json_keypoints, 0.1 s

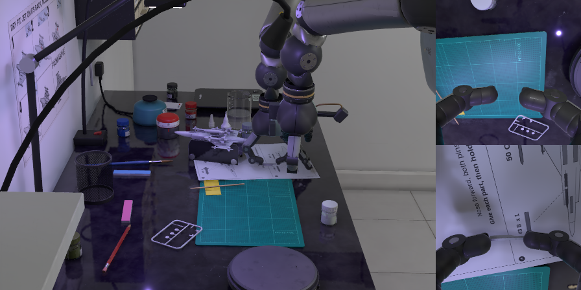R 478 -88 766, -3 0 -100, -100 0 3, 29, tips 0 -25 129, 23 93 137, 0 21 130, -23 93 136. L 457 207 904, -1 -7 -100, 17 98 -8, 19, tips 0 19 129, 23 -102 129, 0 -17 131, -23 -101 131. Base. Camera 609 1398 1476, 0 -91 -41, -100 -1 1
{"right": {"points": [481.4, -88.0, 885.9, 502.1, -87.7, 765.2, 453.3, -87.9, 766.7], "thumb": [0.0, -25.2, 128.8], "index": [23.0, 93.1, 136.6], "middle": [0.0, 21.3, 130.3], "ring": [-23.0, 93.5, 136.5]}, "left": {"points": [458.1, 216.1, 1023.8, 460.4, 226.2, 902.7, 453.9, 188.1, 905.6], "thumb": [0.0, 19.1, 129.2], "index": [23.0, -102.4, 129.1], "middle": [0.0, -17.4, 130.8], "ring": [-23.0, -100.6, 131.0]}, "base": [0.0, 0.0, 0.000]}

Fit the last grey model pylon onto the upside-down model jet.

{"right": {"points": [480.9, -89.1, 898.1, 494.2, -88.8, 777.6, 460.2, -89.0, 778.7], "thumb": [0.0, -24.2, 128.2], "index": [23.0, 93.6, 136.3], "middle": [0.0, 18.9, 129.3], "ring": [-23.0, 93.1, 136.7]}, "left": {"points": [458.0, 216.3, 1023.8, 460.3, 226.2, 902.7, 453.9, 188.2, 905.6], "thumb": [0.0, 19.1, 128.6], "index": [23.0, -102.5, 129.0], "middle": [0.0, -16.9, 130.8], "ring": [-23.0, -103.3, 128.4]}, "base": [0.0, 0.2, 0.000]}
